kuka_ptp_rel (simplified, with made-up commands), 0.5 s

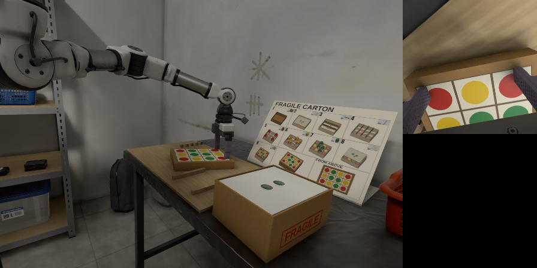R joints -40 100 111 77 75 72 -11, 845 49 53, 0 0 -100, -36 -93 0, 110. Torso joints 601. Base. Camera 300 -546 302, 58 79 -22, 81 -58 6

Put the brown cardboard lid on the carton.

PTP_REL {A1 -4.94, A2 1.67, A3 0.05, A4 7.60, A5 0.86, A6 -1.86, A7 -1.86}
